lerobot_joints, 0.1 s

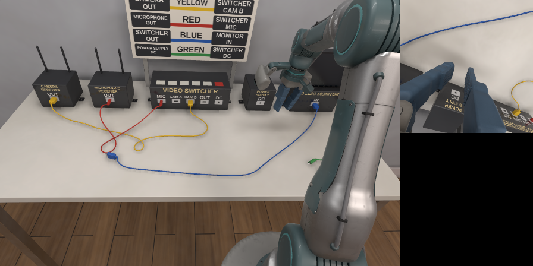R joints -9 24 96 5 57 -26, 582 105 117, 4 8 -100, -53 85 5, 27. Torso joints 34. Base. Camera -204 184 637, 71 19 -68, 31 -95 5
{"j1.pos": -8.8, "j2.pos": 23.7, "j3.pos": 95.8, "j4.pos": 5.2, "j5.pos": 57.4, "j6.pos": -26.0, "grip.pos": 29, "t1.pos": 34.5, "forward.pos": 0.0, "left.pos": 0.0, "turn_left.pos": 0.0}

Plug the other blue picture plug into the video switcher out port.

{"j1.pos": -13.6, "j2.pos": 22.1, "j3.pos": 98.3, "j4.pos": 5.6, "j5.pos": 57.3, "j6.pos": -27.0, "grip.pos": 29, "t1.pos": 34.5, "forward.pos": 0.0, "left.pos": -0.2, "turn_left.pos": 0.0}
